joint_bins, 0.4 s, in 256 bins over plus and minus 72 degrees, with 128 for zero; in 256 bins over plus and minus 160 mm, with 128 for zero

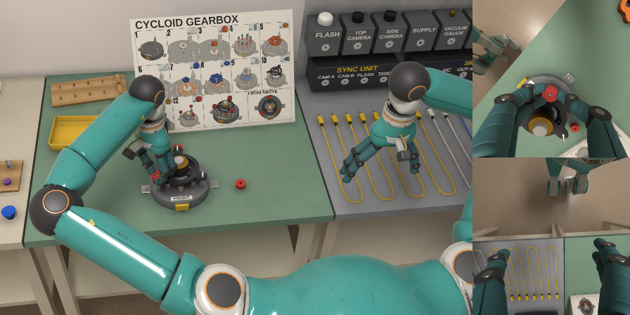R joints 139 66 -47 117 131 -115 7, 346 -136 205, 0 0 -100, 0 100 0, 126, tips 0 -75 146, 12 74 147, -12 74 147. L joints 136 93 -83 103 -69 100 83, 491 328 89, -3 -2 -100, 74 68 -3, 15, tips 0 17 145, 12 -16 147, -12 -15 146. Torso joints 280. Base. Camera -418 302 1081, 68 -12 -72, -13 -99 4

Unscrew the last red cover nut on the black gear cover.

128 128 128 128 128 128 128 255 128 128 128 128 128 128 128 128 128 133 131 123 130 129 124 216 0 128 128 128 128 128 128 128 128 128 128 128 128 128
